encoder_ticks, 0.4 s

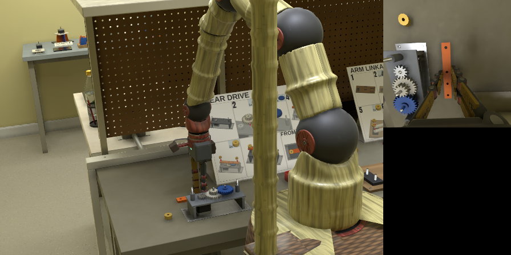R joints -6 27 31 97 0 25 104, 555 57 20, -1 0 -100, 99 -14 -1, 21. Torso joints 242. Base. Camera -763 663 783, 86 -38 -35, -42 -91 -5
1978,2354,2399,3153,2045,2338,3234,21,242,0,0,2048

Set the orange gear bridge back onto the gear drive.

1978,2310,2382,3172,2045,2379,3235,12,242,0,0,2048
